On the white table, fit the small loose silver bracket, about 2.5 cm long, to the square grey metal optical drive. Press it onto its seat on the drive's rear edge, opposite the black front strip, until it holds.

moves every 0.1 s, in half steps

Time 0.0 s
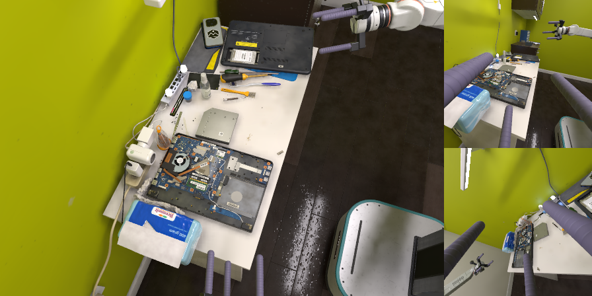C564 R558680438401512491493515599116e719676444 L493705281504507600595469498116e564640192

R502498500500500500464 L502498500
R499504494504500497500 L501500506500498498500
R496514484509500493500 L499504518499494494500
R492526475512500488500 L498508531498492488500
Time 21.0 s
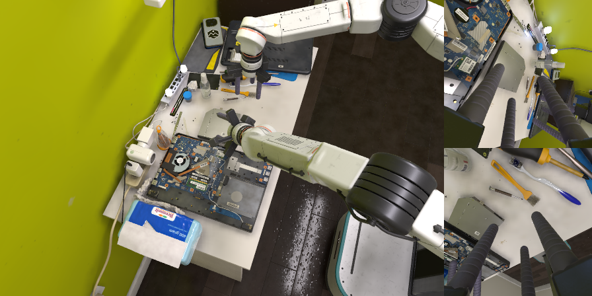C564 R508740426498600491529509595070e607659425 L486736390458568561462426556070e559628293

hold
hold
hold
hold
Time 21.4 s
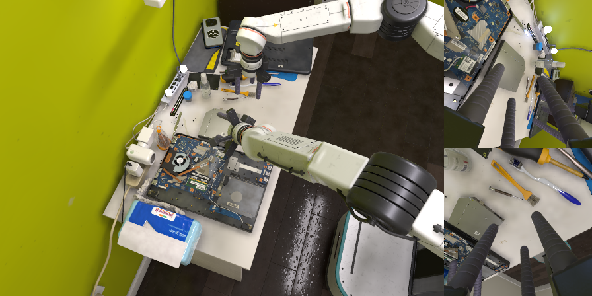C564 R508740426497600491529509595070e607659426 L486736390458568561462426556070e559628293

hold
hold
hold
hold
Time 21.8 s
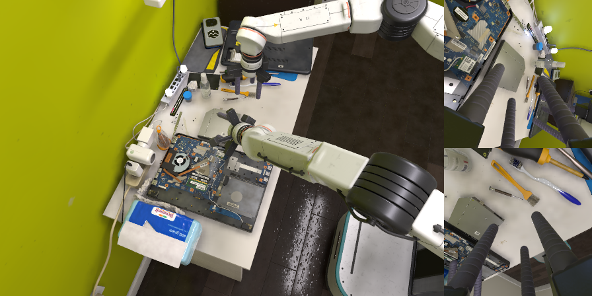C564 R508740426497600491529509595070e608659426 L486736390459568561462426556070e559628293

done
